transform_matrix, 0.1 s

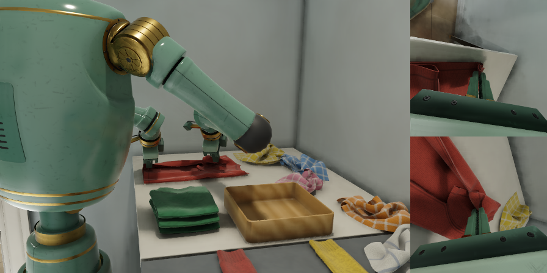R 495 -201 849, 55 16 -82, 79 23 57, 4. L 367 -10 832, 43 39 -81, 60 55 58, 4. Base. Camera -595 -769 1222, 85 48 -24, 49 -87 1
right matrix: -0.280 0.788 0.548 0.495 0.960 0.232 0.157 -0.201 -0.004 0.570 -0.821 0.849; gripper: 0.004
left matrix: -0.672 0.600 0.433 0.367 0.740 0.550 0.387 -0.010 -0.005 0.581 -0.814 0.832; gripper: 0.004
base: 0.000 0.000 0.000

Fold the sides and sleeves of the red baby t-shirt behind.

right matrix: -0.246 0.771 0.587 0.490 0.969 0.197 0.147 -0.204 -0.002 0.605 -0.796 0.842; gripper: 0.005
left matrix: -0.672 0.584 0.456 0.366 0.740 0.534 0.409 -0.011 -0.004 0.612 -0.791 0.830; gripper: 0.006
